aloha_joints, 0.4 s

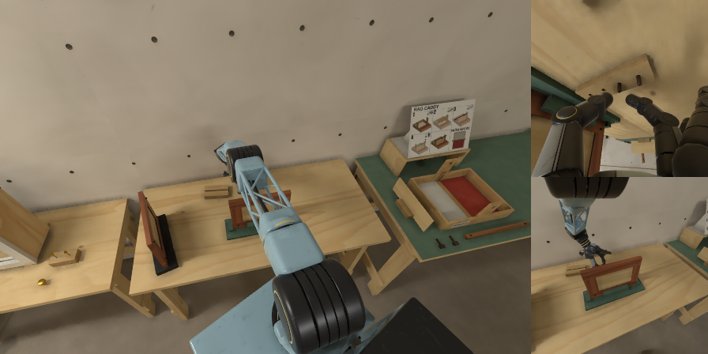R joints 17 95 4 36 -26 71 56, 788 -297 67, -40 -24 -88, 51 -86 0, 21, tips 0 -23 176, 30 125 157, 0 21 178, -30 123 159. Torso joints 851. Camera 4 157 1181, 54 -39 -74, -59 -81 0
[0.291, 1.664, 0.076, 0.623, -0.455, 1.236, 0.982, 0.14, 0.000, -0.023, 0.176, 0.030, 0.125, 0.157, 0.000, 0.021, 0.178, -0.030, 0.123, 0.159, 0.851]

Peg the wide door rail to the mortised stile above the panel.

[0.290, 1.694, 0.075, 0.584, -0.452, 1.244, 0.976, 0.14, 0.000, -0.023, 0.176, 0.030, 0.125, 0.156, 0.000, 0.021, 0.178, -0.030, 0.125, 0.156, 0.851]
